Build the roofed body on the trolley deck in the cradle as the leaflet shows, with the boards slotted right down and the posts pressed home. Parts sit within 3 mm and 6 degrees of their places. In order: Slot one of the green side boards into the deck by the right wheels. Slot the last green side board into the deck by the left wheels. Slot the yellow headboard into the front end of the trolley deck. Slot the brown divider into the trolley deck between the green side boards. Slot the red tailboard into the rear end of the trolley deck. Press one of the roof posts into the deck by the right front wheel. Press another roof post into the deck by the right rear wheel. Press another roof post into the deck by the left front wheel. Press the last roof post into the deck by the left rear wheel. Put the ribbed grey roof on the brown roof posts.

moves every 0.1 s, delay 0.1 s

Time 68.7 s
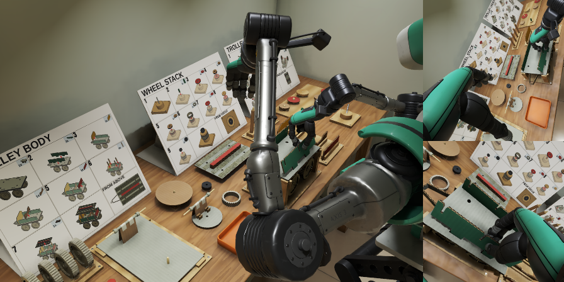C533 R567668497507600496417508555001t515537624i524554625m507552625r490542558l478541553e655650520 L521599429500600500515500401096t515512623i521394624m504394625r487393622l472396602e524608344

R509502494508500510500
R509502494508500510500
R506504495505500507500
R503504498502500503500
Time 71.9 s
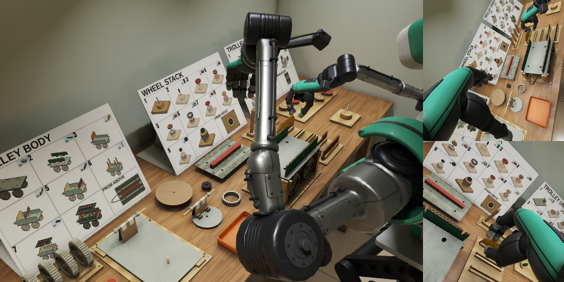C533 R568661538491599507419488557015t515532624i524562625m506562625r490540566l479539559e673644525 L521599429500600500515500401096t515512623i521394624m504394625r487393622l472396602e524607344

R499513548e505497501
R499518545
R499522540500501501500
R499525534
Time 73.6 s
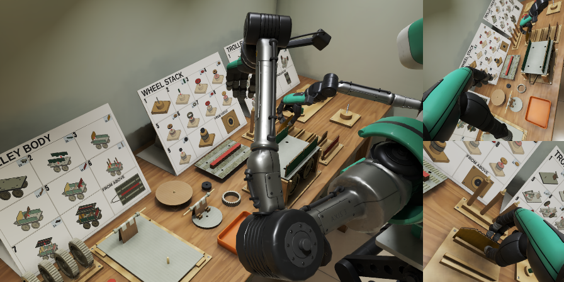C533 R567688564489599508421486559015t515532624i524562625m506562625r490540566l479539559e673650522 L521599429500600500515500401096t515512623i521394624m504394625r487393622l472396602e524607344

hold
hold
R500500500
Rt500502500i500497500m500497500
Rt500505500i500495500m500495500
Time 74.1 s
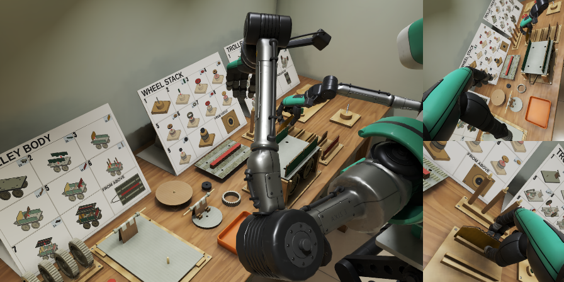C533 R567689564489599508421486559015t515532624i524562625m506562625r490540566l479539559e673650522 L521599429500600500515500401096t515512623i521394624m504394625r487393622l472396602e524607344

hold
Rt500504500i500495500m500495500
Rt500504500i500495500m500495500
Rt500504500i500495500m500495500
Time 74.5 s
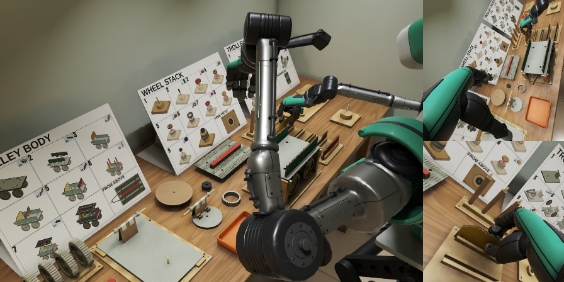C533 R567689564489599508421486559004t515537624i524556626m507556625r490540566l479539559e673650522 L521599429500600500515500401096t515512623i521394624m504394625r487393622l472396602e524607344

R500498500t500501500i499497500m500499500
R500490500t500505498i499498499m500499499r500500499l500500499
R500480500t501507497m499498498r500500497l501500497
R500469500t501509497i499496498m499496498
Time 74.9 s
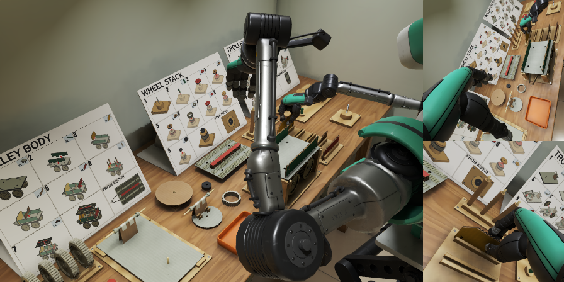C533 R567686564489599508421486559001t515538624i524554626m507554625r490540565l478539559e673649522 L521599429500600500515500401096t515512623i521394624m504394625r487393622l472396602e524607344

R500461499500499500500r500500497e499484509
R498453497500495500500r500500497l500500498
R495449494500491499500t500507498l500500498
R492448490500487499500
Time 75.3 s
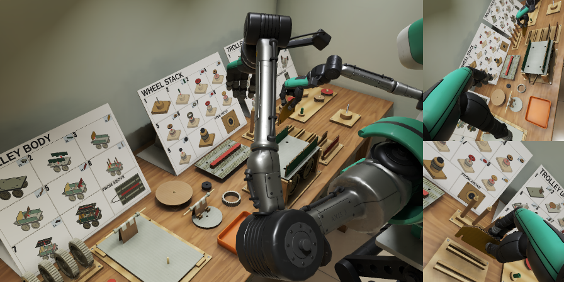C533 R566669563488599508418486555000t515538624i524554625m506554625r490540561l479539556e673643525 L521599429500600500515500401096t515512623i521394624m504394625r487393622l472396602e524607344

R491452485500483499500r500501498l500501498
R490464478499482499500
R490478471499482500500
R490490466500481500500t501507498r499501499l500501499
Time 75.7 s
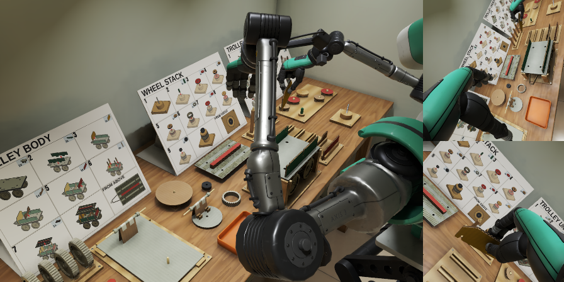C533 R562651555488599505407487534000t515538624i524553625m506554625r491541559l479540554e668637528 L521599429500600500515500401096t515512623i521394624m504394625r487393622l472396602e524607344

R490496463500481500500
R490499462500481499500
R491500462500481499500
R491500462499481499500
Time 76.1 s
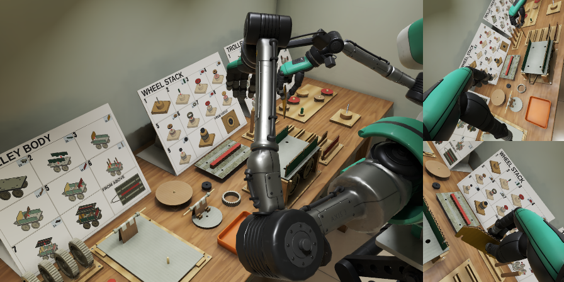C533 R558649539488599502401488505000t515538624i524553625m506554625r490542559l478541553e665637528 L521599429500600500515500401096t515512623i521394624m504394625r487393622l472396602e524607344

R490501461499481500500
R490501461500482500500
R490501462500482499500
R489500462499481499500
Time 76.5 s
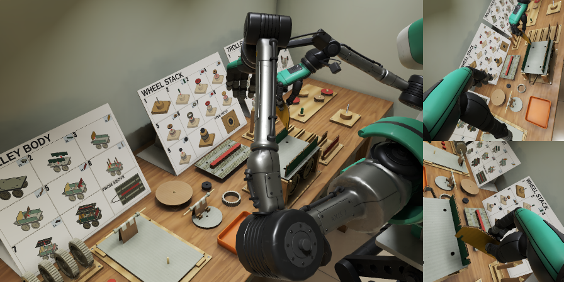C533 R554649521488599499403488477000t515538624i524553625m506554625r490542559l478541553e659639527 L521599429500600500515500401096t515512623i521394624m504394625r487393622l472396602e524607344

R489500462499481500500e481499497
R490500462500481500500
R490500462500481500500
R490501461500482499500
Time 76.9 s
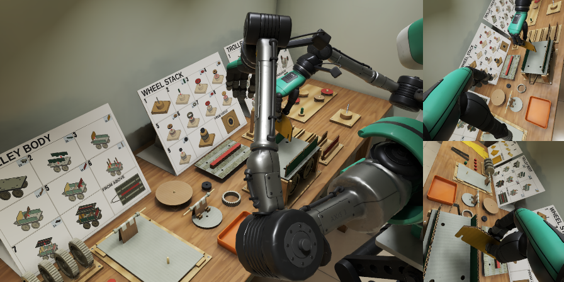C533 R549650502490599495416489447000t515538624i524553625m506554625r490542559l478541553e648639524 L521599429500600500515500401096t515512623i521394624m504394625r487393622l472396602e524607344

R490500461500482499500
R490499461500481500500
R490500463500482500500
R492504471499486500500
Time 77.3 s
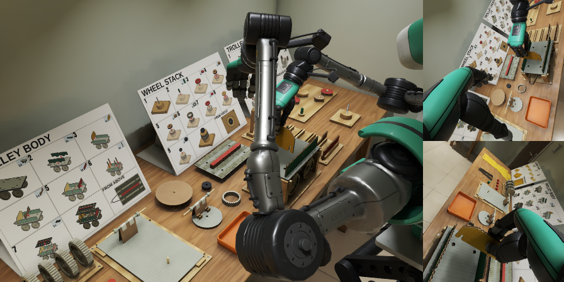C533 R545650487492599493431490428000t515538624i524553625m506554625r490542559l478541553e639639521 L521599429500600500515500401096t515512623i521394624m504394625r487393622l472396602e524607344

R495508481499491500500
R498509491500495500500
R500508498
hold
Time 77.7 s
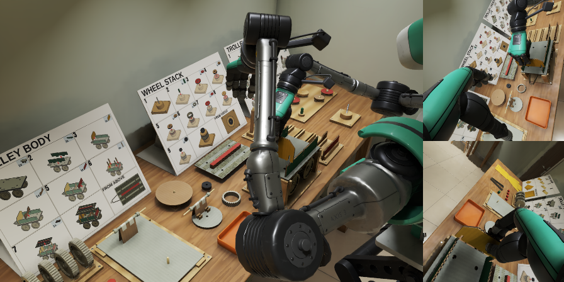C533 R543653480494600492441490420000t515538624i524553625m506554625r490542559l478541553e633640518 L521599429500600500515500401096t515512623i521394624m504394625r487393622l472396602e524607344

R500501500
hold
hold
Rt500507498l501499500
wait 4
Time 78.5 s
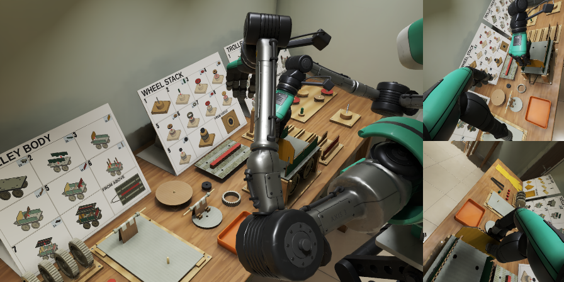C533 R543654480494599492441490420000t515538624i524553625m506554625r490542559l479540553e634640518 L521599429500600500515500401096t515512623i521394624m504394625r487393622l472396602e524607344

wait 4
R501503501500501499500
R502506501
R501508500
R500509500
R500510500
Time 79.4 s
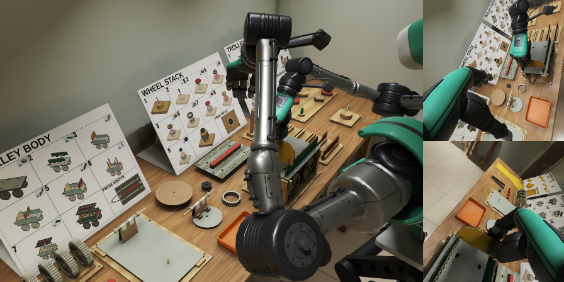C533 R543656480495600492440490421000t515538624i524553625m506554625r490542559l479540553e634641518 L521599429500600500515500401096t515512623i521394624m504394625r487393622l472396602e524607344

R501510500
R501508500
R500505501
hold
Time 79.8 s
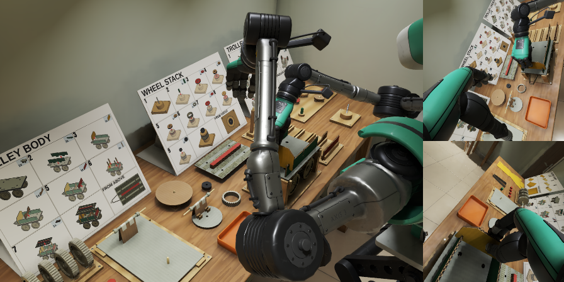C533 R543660480495600492440490421000t515538624i524553625m506554625r490542559l479540553e635643517 L521599429500600500515500401096t515512623i521394624m504394625r487393622l472396602e524607344

R500500500
hold
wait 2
R500500499
R501501499
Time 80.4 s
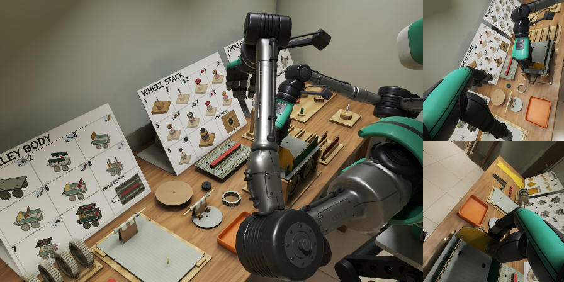C533 R543661480495600492440490421000t515538624i524553625m506554625r490542559l479540553e635643517 L521599429500600500515500401096t515512623i521394624m504394625r487393622l472396602e524607344

R501502499499500500500
R500503500
R500503500
R500505500
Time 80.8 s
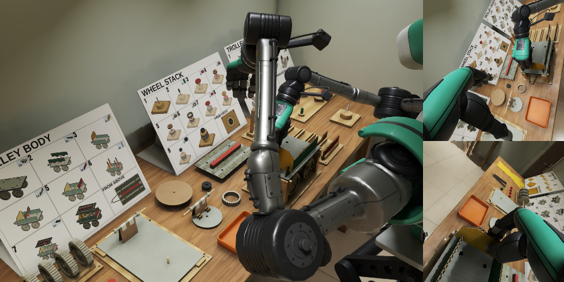C533 R543662480494599491440490421000t515538624i524553625m506554625r490542559l479540553e636644517 L521599429500600500515500401096t515512623i521394624m504394625r487393622l472396602e524607344

R500507500
R500508500
R500507500
R500505500
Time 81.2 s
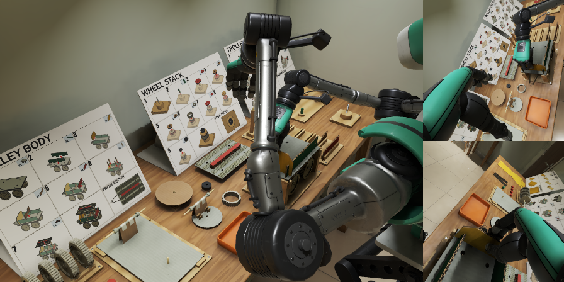C533 R543665480495599491440490421000t515538624i524553625m506554625r490542559l479540553e636646516 L521599429500600500515500401096t515512623i521394624m504394625r487393622l472396602e524607344

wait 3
Rt500504499i500498499m500498499
Rt499500500i500500501m500499500
Rt500499500i500501500m500501500
Rt500498500i500502500m500502500
Rt500498500i500503499m500503500
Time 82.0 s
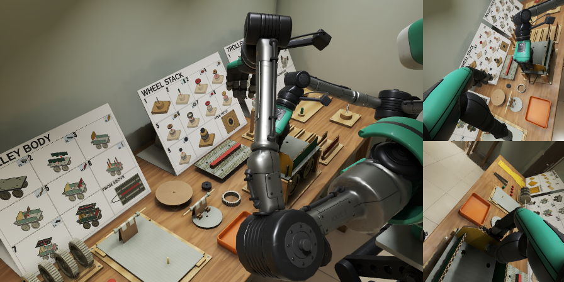C533 R543666480495599491440490421002t514537625i524554626m506554625r490542559l479540553e637646516 L521599429500600500515500401096t515512623i521394624m504394625r487393622l472396602e524607344

Rt500497500i500503500m500503500
Rt500496500i500506500m500506500r500500502l500500502
Rt501497500r500498503
Rt501498500i500504500r501498504l500499505
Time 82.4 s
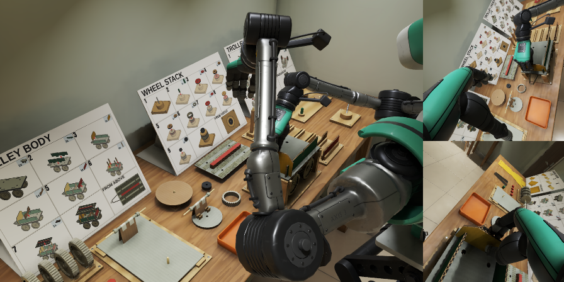C533 R543666480495599491440490421009t514534624i524558625m506558625r490541559l479540553e637646516 L521599429500600500515500401096t515512623i521394624m504394625r487393622l472396602e524607344

Rr500498503
R501491500r500500502l500499504
R501476499r500500502
R503468503500503500500
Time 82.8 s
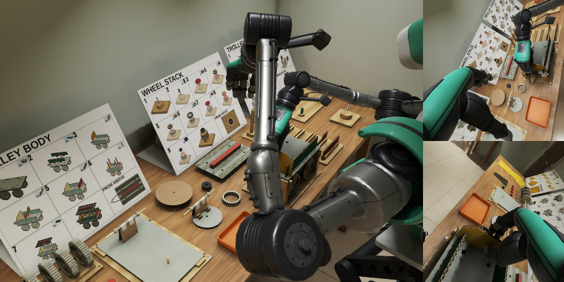C533 R543663480494599491440490421014t515532624i524562625m506561625r490539564l478539559e636644517 L521599429500600500515500401096t515512623i521394624m504394625r487393622l472396602e524607344

R509470511500508500500r500500502e509487511
R515480520500513500500r500501501
R520494526500516500500r500501501
R522502529500518501500
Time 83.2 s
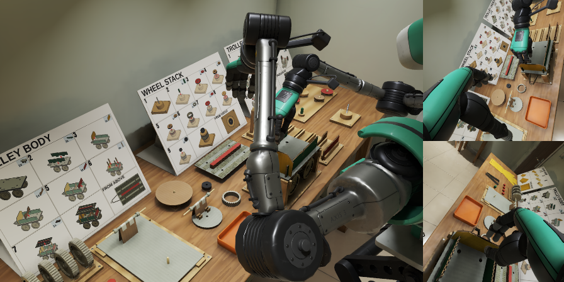C533 R547653485493599492431490428015t515532624i524562625m506562625r490540565l478539559e640641521 L521599429500600500515500401096t515512623i521394624m504394625r487393622l472396602e524607344

R523505529500519501500
R523504529500519500500
R523504529500519500500
R523504529500519500500
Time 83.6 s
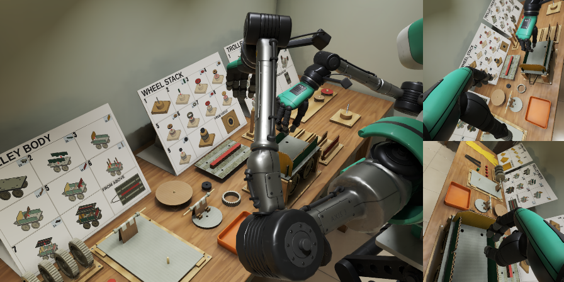C533 R558655499490599495412489454015t515532624i524562625m506562625r490540566l478539559e661643525 L521599429500600500515500401096t515512623i521394624m504394625r487393622l472396602e524607344

R523505529500518500500
R523505529500518500500
R522505529500519500500
R522505528500519500500
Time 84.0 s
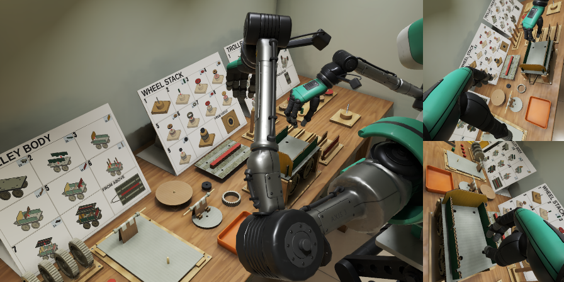C533 R568657512488599497403488480015t515532624i524562625m506562625r490540566l478539559e676643525 L521599429500600500515500401096t515512623i521394624m504394625r487393622l472396602e524607344

R522505528501519500500
R522506528501518500500
R522508527500518501500
R521513525500519500500e528492494
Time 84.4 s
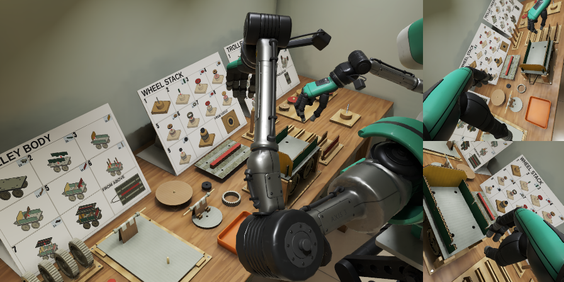C533 R576659524488599501401488505015t515532624i524562625m506562625r490540566l478539559e686641524 L521599429500600500515500401096t515512623i521394624m504394625r487393622l472396602e524607344

R520516524500519500500
R520519522500519500500
R520523521500519500500
R519527520501518500500
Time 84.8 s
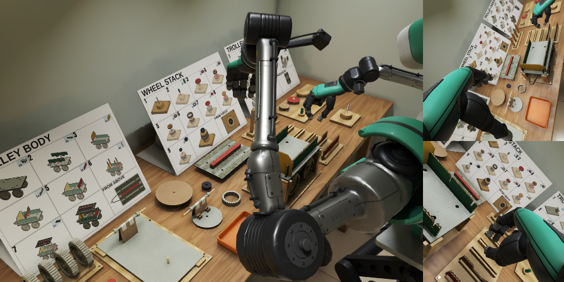C533 R585666535488599504407487533015t515532624i524562625m506562625r490540566l478539559e697639521 L521599429500600500515500401096t515512623i521394624m504394625r487393622l472396602e524607344

R519530518501518501500
R516530514500515501500
R509528509500509500500
R504521504500504499500
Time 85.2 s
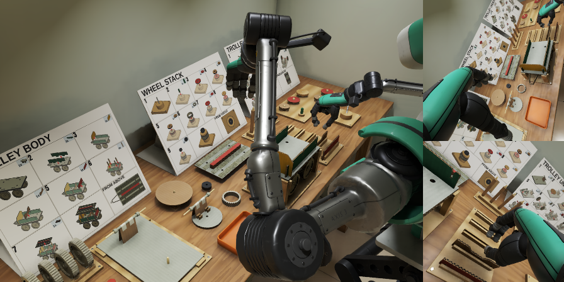C533 R593678542488599507419486556015t515532624i524562625m506562625r490540566l478539559e704639517 L521599429500600500515500401096t515512623i521394624m504394625r487393622l472396602e524607344

R501510501
hold
hold
hold
hold
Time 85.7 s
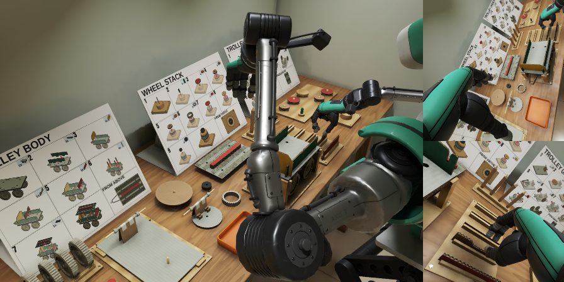C533 R594684544489599508420487559015t515532624i524562625m506562625r490540566l478539559e704641516 L521599429500600500515500401096t515512623i521394624m504394625r487393622l472396602e524607344

R500508501
R501516501501500500500
R501520500
R500519499
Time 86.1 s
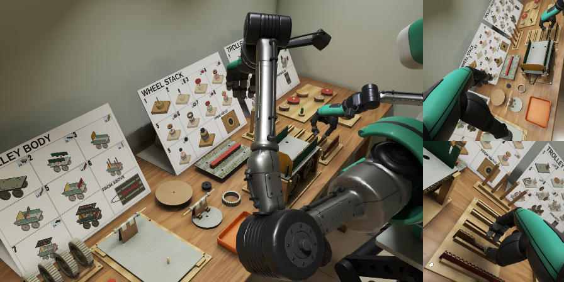C533 R594690544489599508420486559015t515532624i524562625m506562625r490540566l478539559e704642515 L521599429500600500515500401096t515512623i521394624m504394625r487393622l472396602e524607344

R500514500
R500510500
R500505500
hold
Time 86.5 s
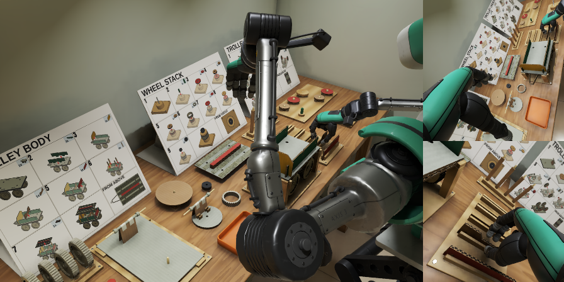C533 R594694544489599508420486559015t515532624i524562625m506562625r490540566l478539559e704644514 L521599429500600500515500401096t515512623i521394624m504394625r487393622l472396602e524607344

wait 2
Rt500505500i500495500m500495500
hold
Rt500505500i500495500m500495500
Rt500505500i500495500m500495500
